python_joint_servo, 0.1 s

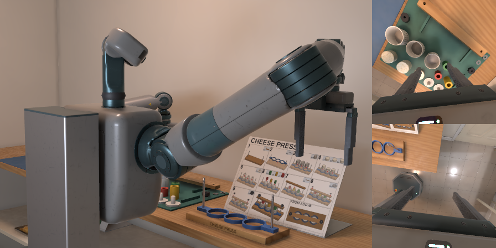R joints 17 118 4 120 -55 94 -152, 352 -481 331, 0 0 -100, 0 -100 0, 128. L joints 85 58 -74 93 -92 101 -100, 616 427 129, 0 0 -100, 71 -70 0, 86. Torso joints 705. Base. Camera -814 -1181 592, 69 71 -14, 72 -70 1
right.servo_j([0.298, 2.066, 0.069, 2.096, -0.963, 1.645, -2.651])
right.gripper.move(0.128)
left.servo_j([1.475, 1.016, -1.295, 1.625, -1.607, 1.767, -1.754])
left.gripper.move(0.086)
torso.move(0.705)
base.move(0.000, 0.000, 0.000)

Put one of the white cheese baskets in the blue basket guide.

left.servo_j([1.439, 1.029, -1.304, 1.615, -1.633, 1.726, -1.762])
